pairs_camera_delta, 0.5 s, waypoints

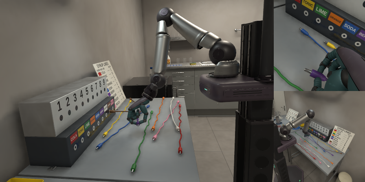R 3 163 968, 6 99 -8, -100 7 2, 3, tips 18 32 107, 19 56 109, 7 45 63, -10 42 56, -22 41 51. Base. Camera 416, -7 -97 -21

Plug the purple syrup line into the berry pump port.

position x=-22 y=-23 z=+18 rotation rx=+0.0 ry=+21.9 rz=+5.7 grip=-3 thumb thumb_x=+1 thumb_y=+16 thumb_z=-10 index index_x=+4 index_y=-20 index_z=-14 middle middle_x=+0 middle_y=+0 middle_z=+0 ring ring_x=+0 ring_y=+0 ring_z=+0 little little_x=+0 little_y=+0 little_z=+0 | base forward=+0 left=+0 turn_left=+0.0
